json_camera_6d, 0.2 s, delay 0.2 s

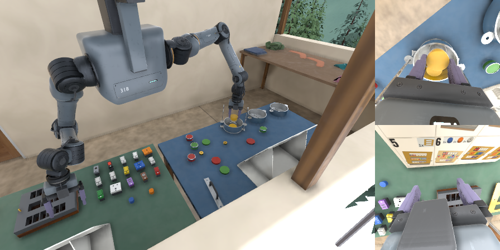R -450 307 698, -2 92 39, -81 22 -55, 94. L 331 -64 1310, 3 80 60, 97 13 -22, 53. Base. Camera 835, -3 -80 -60
{"right": {"position": [-0.450, 0.307, 0.698], "rotation": [0.587, 0.326, -0.741, -0.809, 0.217, -0.546], "gripper": 0.094}, "left": {"position": [0.331, -0.064, 1.310], "rotation": [0.249, -0.588, 0.770, 0.968, 0.128, -0.216], "gripper": 0.053}, "base": [0.000, 0.000, 0.000]}

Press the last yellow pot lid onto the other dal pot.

{"right": {"position": [-0.450, 0.307, 0.697], "rotation": [0.587, 0.326, -0.741, -0.809, 0.217, -0.546], "gripper": 0.094}, "left": {"position": [0.332, -0.034, 1.332], "rotation": [0.250, -0.588, 0.769, 0.968, 0.128, -0.217], "gripper": 0.043}, "base": [0.000, 0.000, 0.000]}
